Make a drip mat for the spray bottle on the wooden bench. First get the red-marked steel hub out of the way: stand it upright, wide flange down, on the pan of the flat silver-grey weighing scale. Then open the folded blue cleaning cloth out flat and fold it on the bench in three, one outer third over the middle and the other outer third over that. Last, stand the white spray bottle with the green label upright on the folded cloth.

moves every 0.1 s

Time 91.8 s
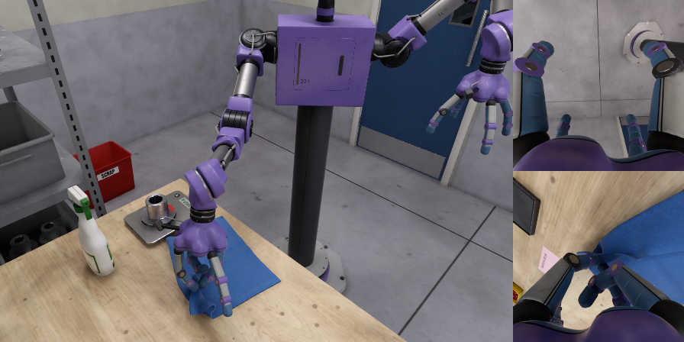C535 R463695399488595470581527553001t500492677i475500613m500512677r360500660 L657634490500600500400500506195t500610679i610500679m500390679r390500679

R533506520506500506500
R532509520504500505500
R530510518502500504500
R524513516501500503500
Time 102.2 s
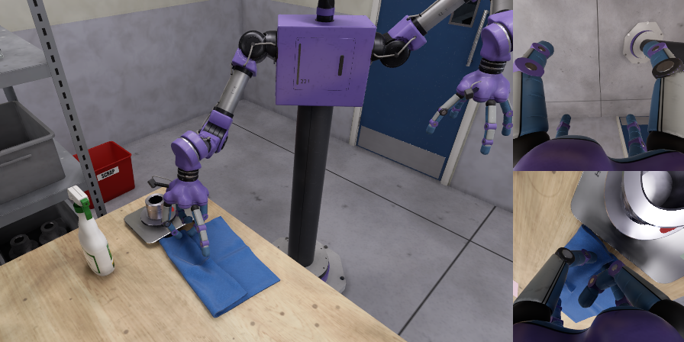C535 R444702452488596475582524552023t500481678i475500613m500523678r360500660 L657634490500600500400500506195t500610679i610500679m500390679r390500679

Rt500492501m500506500
Rt500497499m500506500
Rt500500498m500506500
Rm500507500
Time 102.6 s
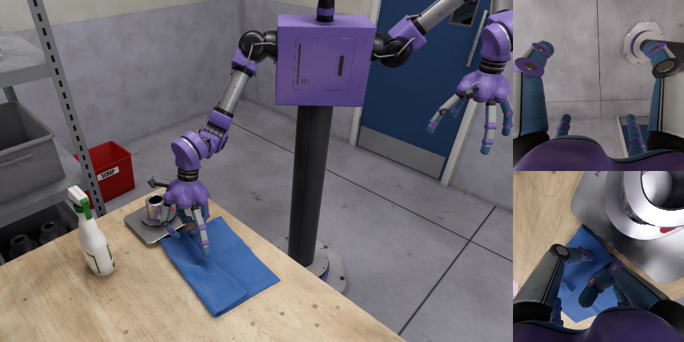C535 R444702452488596475582524552034t500476676i475500613m500530678r360500660 L657634490500600500400500506195t500610679i610500679m500390679r390500679

hold
Rm500504501
hold
R500500501
R507496505501500499500t500500501
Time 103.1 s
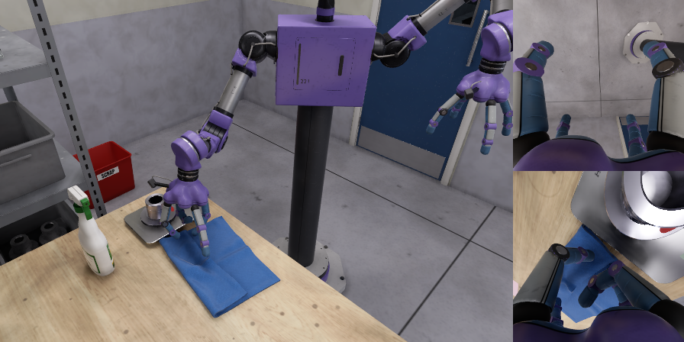C535 R444702452488596475582524552038t500476676i475500613m500534679r360500660 L657634490500600500400500506195t500610679i610500679m500390679r390500679

R515490511500499498500
R524482516497498498500
R529478520493497500500
R533480522491496500500
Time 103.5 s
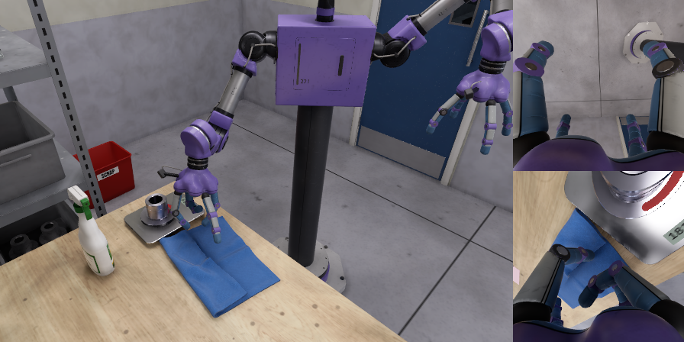C535 R453695458489595470581526553039t500476677i475500613m500534679r360500660 L657634490500600500400500506195t500610679i610500679m500390679r390500679

R534485523492496500500
R530491520495497500500
R523495516497498499500
R513498509
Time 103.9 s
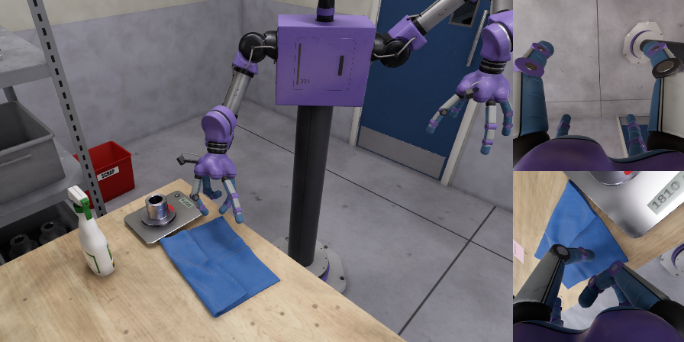C535 R466690466490591460578532554039t500476677i475500613m500535679r360500660 L657634490500600500400500506195t500610679i610500679m500390679r390500679

R505500503
hold
R500500500
hold
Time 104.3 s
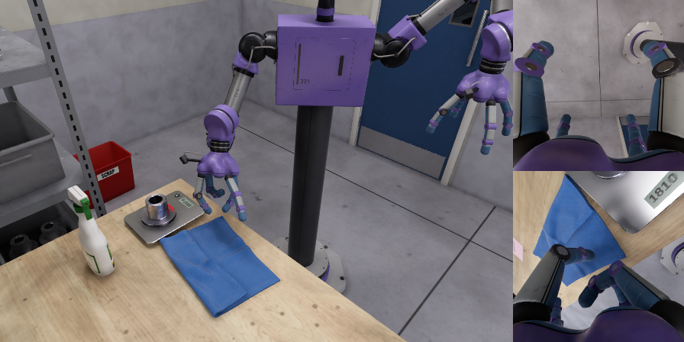C535 R467690467491591460578531554039t500476677i475500613m500535679r360500660 L657634490500600500400500506195t500610679i610500679m500390679r390500679

R499503500502500497500
R499507501505501494500
R497512502509502490500
R497515502511502487500
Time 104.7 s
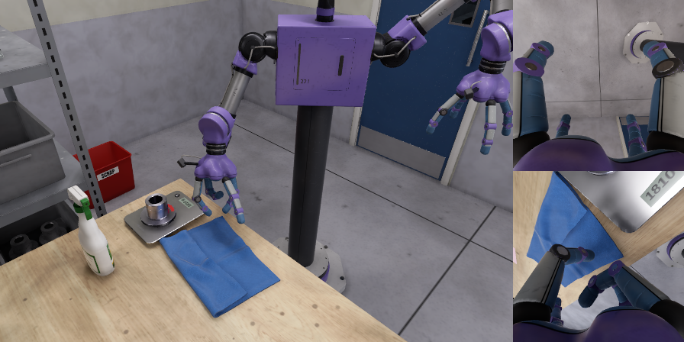C535 R467693467498594467581520555039t500476677i475500613m500535679r360500660 L657634490500600500400500506195t500610679i610500679m500390679r390500679

R496518502511502487500
R497520502509502489500
R499520501506501493500
R500518500
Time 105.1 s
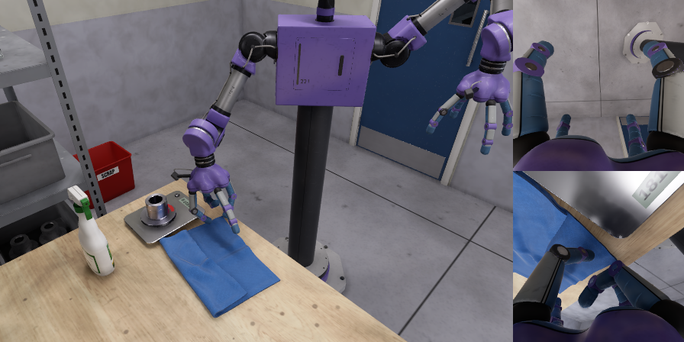C535 R466701468513597479584500554039t500476677i475500613m500535679r360500660 L657634490500600500400500506195t500610679i610500679m500390679r390500679

R500512500
R500505501
hold
hold
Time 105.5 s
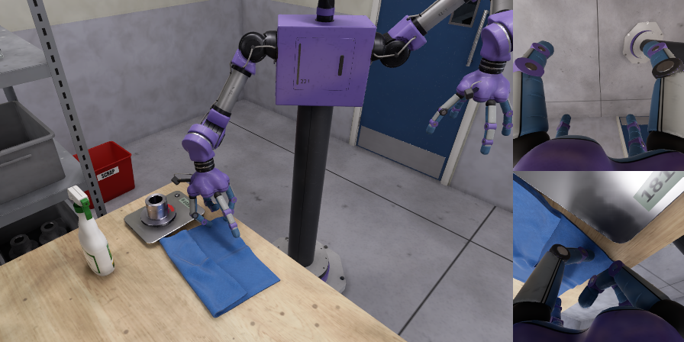C535 R466704469513597480584500554039t500476677i475500613m499534679r360500660 L657634490500600500400500506195t500610679i610500679m500390679r390500679

Rt500507500m501494500
Rt500505503
Rt500506502
Rt500509499m501494500
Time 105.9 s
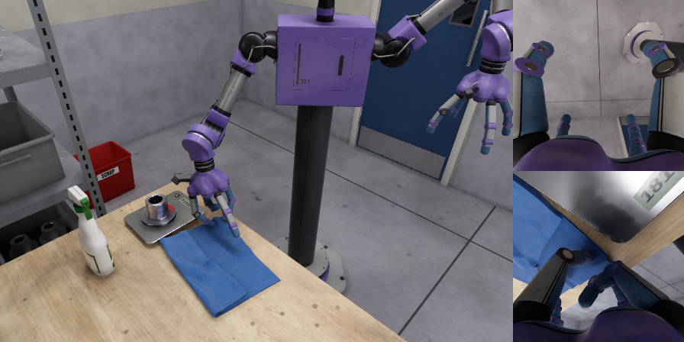C535 R466704469513597480584500554028t500482679i475500613m499529679r360500660 L657634490500600500400500506195t500610679i610500679m500390679r390500679

Rt500513496m501494500
Rt500514494m500494500
Rt500512494m501494500
Rm501494500
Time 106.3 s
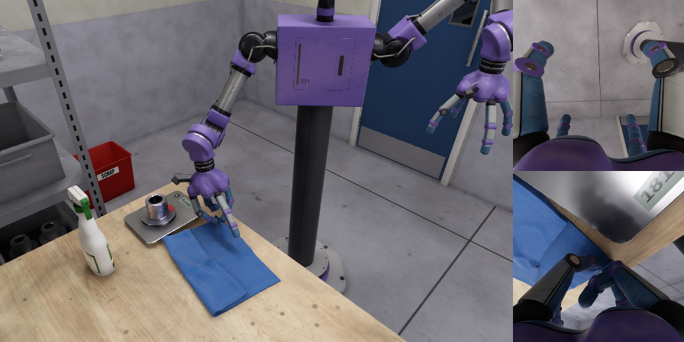C535 R466704469513597480584500554005t500498673i475500613m499522679r360500660 L657634490500600500400500506195t500610679i610500679m500390679r390500679

Rm501494499
Rt500503498m501492498
Rm501491497
hold
R499499499m501490496
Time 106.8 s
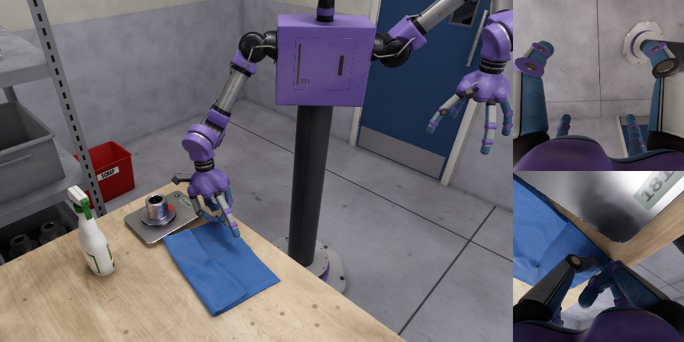C535 R466704469514597480584500554002t500498673i475500613m499519680r360500660 L657634490500600500400500506195t500610679i610500679m500390679r390500679

R496488495
R492476491m501490496
R484473485502500500500m501489495
R476478479504500500500
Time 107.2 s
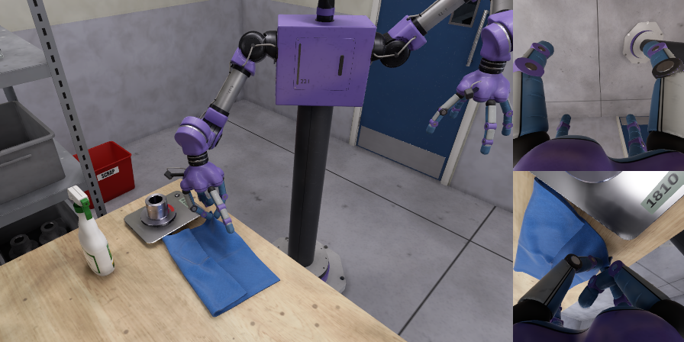C535 R461695464514597481584499554001t500498674i475500613m499518680r360500660 L657634490500600500400500506195t500610679i610500679m500390679r390500679

R470487474505500500500
R468495474505500500500
R467505476504500501500
R468512477503500502500
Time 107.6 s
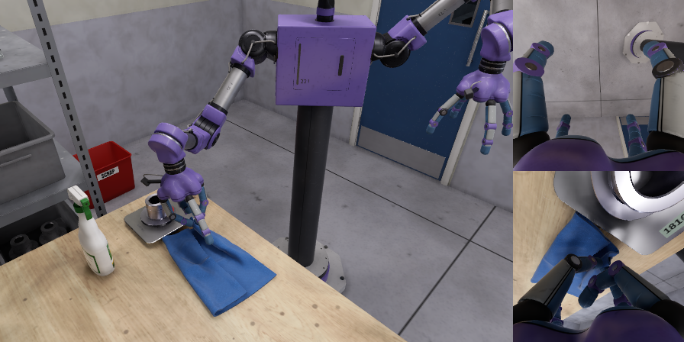C535 R447695454514598489584494554001t500498674i475500613m499518680r360500660 L657634490500600500400500506195t500610679i610500679m500390679r390500679

R474517481502500502500m501489494
R481517487501500502500
R489512494500500503500
hold
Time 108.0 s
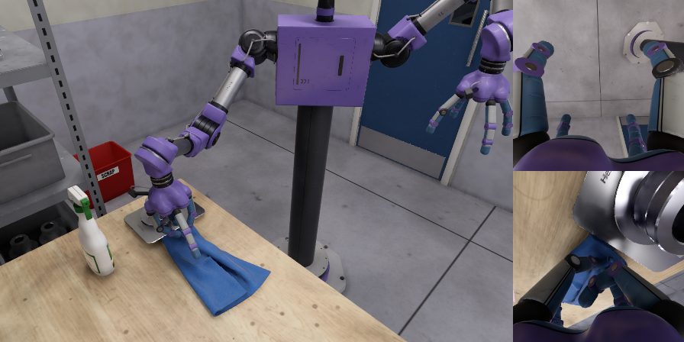C535 R440700449512599492584494554001t500498674i475500613m499518680r360500660 L657634490500600500400500506195t500610679i610500679m500390679r390500679

hold
hold
R500501500t500490503m501506500
hold
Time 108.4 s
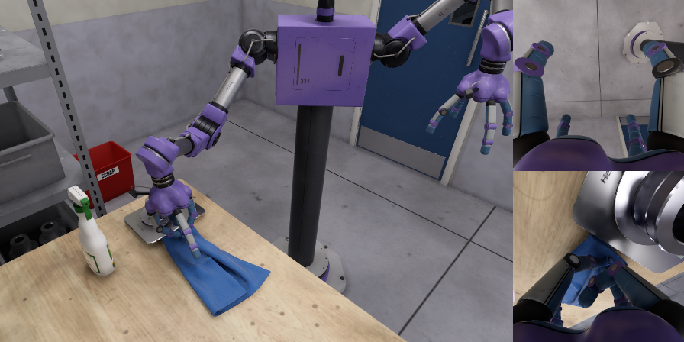C535 R440700449512599491584495554007t500493675i475500613m500520679r360500660 L657634490500600500400500506195t500610679i610500679m500390679r390500679

Rt500490502
Rt500490502m500506500
Rt500490502m500506500
Rt500490501m500506500
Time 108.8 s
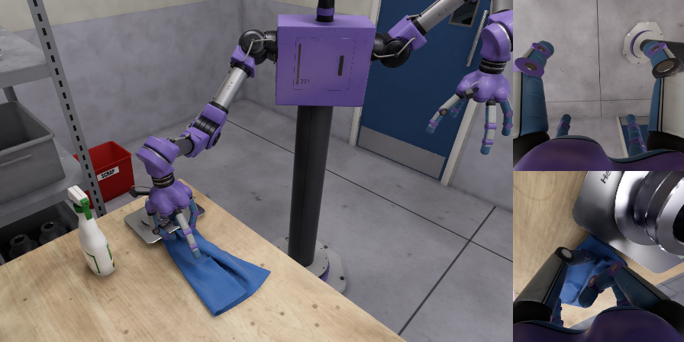C535 R440700449511599491584495554028t500480678i475500613m500527679r360500660 L657634490500600500400500506195t500610679i610500679m500390679r390500679

Rt500493500m500506500
Rt500498499m500506500
Rt500500499m500505500
hold
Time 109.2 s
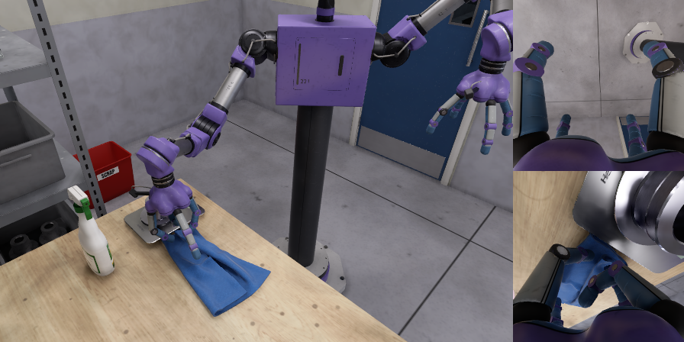C535 R440700449511599491584495554038t500476677i475500613m500533679r360500660 L657634490500600500400500506195t500610679i610500679m500390679r390500679

hold
hold
R501490500497500502500
R503481500493500505500
R512477496491498508500
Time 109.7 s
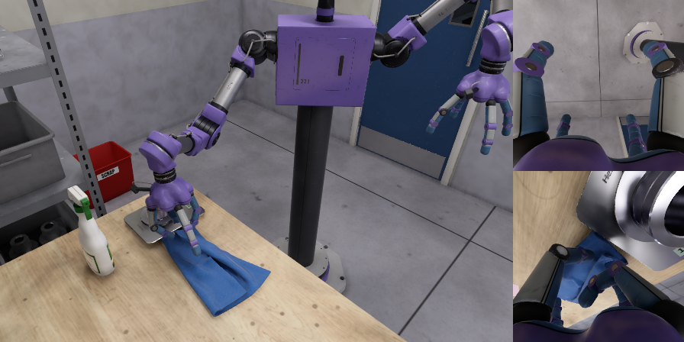C535 R440696449508599486584501554039t500476676i475500613m500534679r360500660 L657634490500600500400500506195t500610679i610500679m500390679r390500679

R523480490491496510500
R535488483493494509500
R542496479496493507500
R546500476499492505500
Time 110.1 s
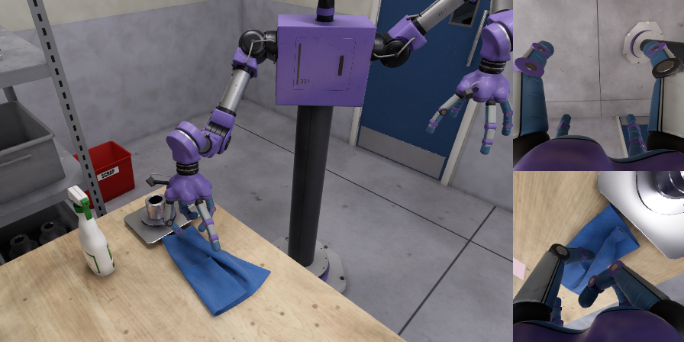C535 R453691442497597476578517560039t500476676i475500613m500534679r360500660 L657634490500600500400500506195t500610679i610500679m500390679r390500679

R547500475500492504500
R546499475501492502500
R545499475503492501500
R545500475504493500500
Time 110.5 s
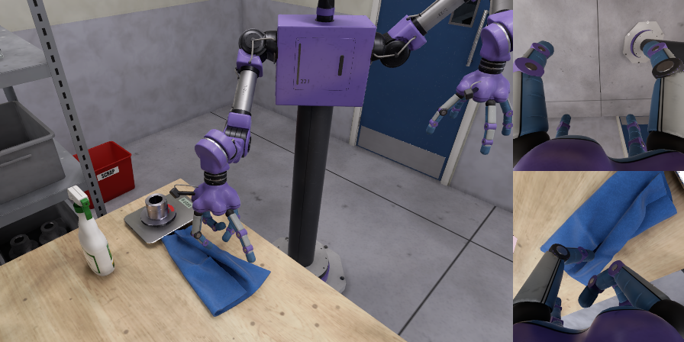C535 R473691431497598478570518569039t500476676i475500613m500534679r360500660 L657634490500600500400500506195t500610679i610500679m500390679r390500679

R546500475504493499500
R545499475505493499500
R543499476505493500500
R537499480504494500500
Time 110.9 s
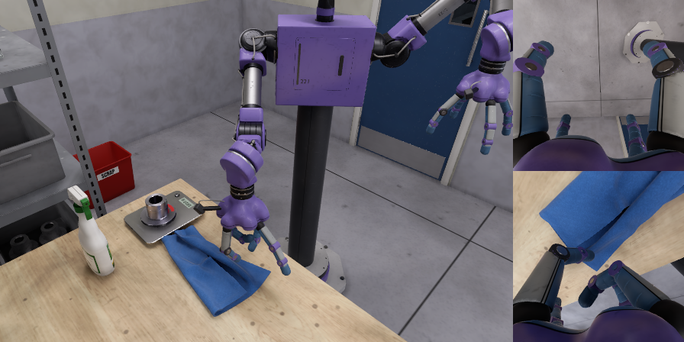C535 R492691420500599486563511577039t500476676i475500613m500534679r360500660 L657634490500600500400500506195t500610679i610500679m500390679r390500679

R527499485503495500500
R514499491
R505500497500499500500
hold
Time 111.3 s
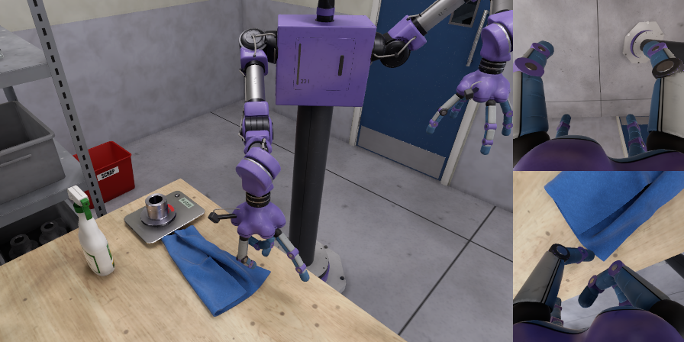C535 R499690416500599490559508580039t500476676i475500613m500534679r360500660 L657634490500600500400500506195t500610679i610500679m500390679r390500679

hold
hold
hold
R500511496502498498500
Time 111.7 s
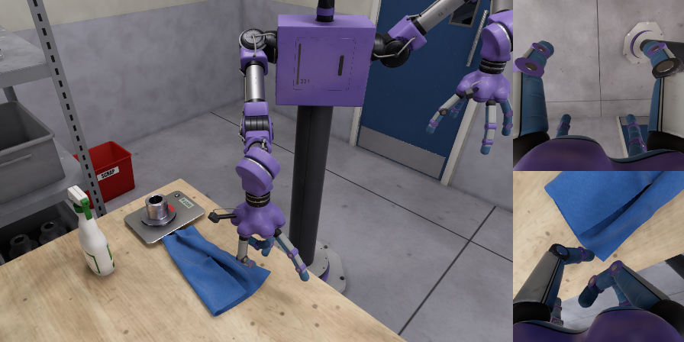C535 R499690416500599490559509580039t500476676i475500613m500534679r360500660 L657634490500600500400500506195t500610679i610500679m500390679r390500679

R501521494505495496500
R501525494505495496500
R502523496503497497500
R502521498501498498500
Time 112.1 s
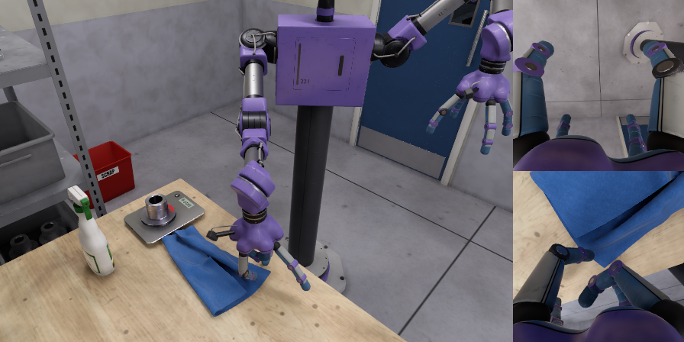C535 R500700414505600497554500584039t500476676i475500613m500534679r360500660 L657634490500600500400500506195t500610679i610500679m500390679r390500679

R500516499
R499509500
hold
hold
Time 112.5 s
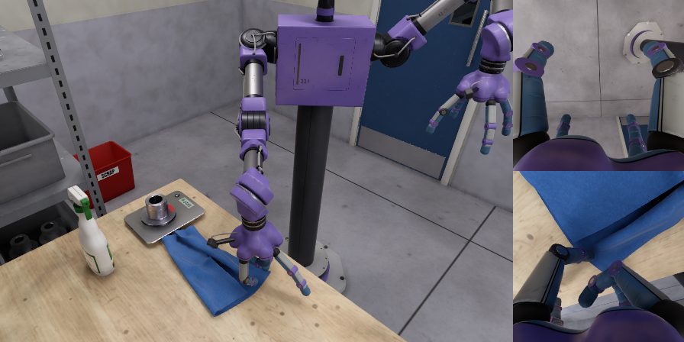C535 R500704414506600496553500585039t500476676i475500613m500534679r360500660 L657634490500600500400500506195t500610679i610500679m500390679r390500679

hold
R500501500t500505503m500494500
hold
Rt500506502
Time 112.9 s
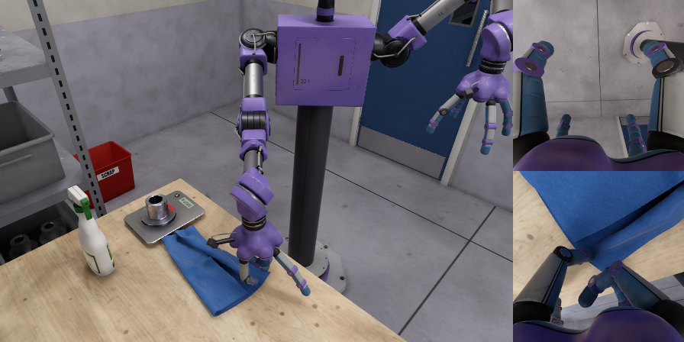C535 R500704414506600496553500585031t500480679i475500613m500530679r360500660 L657634490500600500400500506195t500610679i610500679m500390679r390500679

Rt500511498m500494500
Rt500513496m500494500
Rt500515494m500494500
Rt500512494m500494500
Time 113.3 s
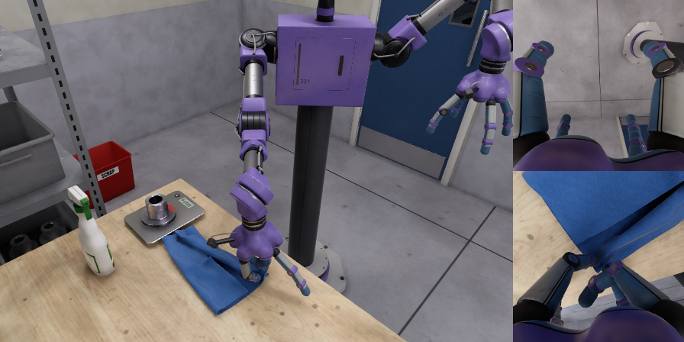C535 R500704414506600496553500585010t500494675i475500613m500524679r360500660 L657634490500600500400500506195t500610679i610500679m500390679r390500679

Rm500494500
Rm500493499
Rm500492497
Rm500491496
Rm500491496
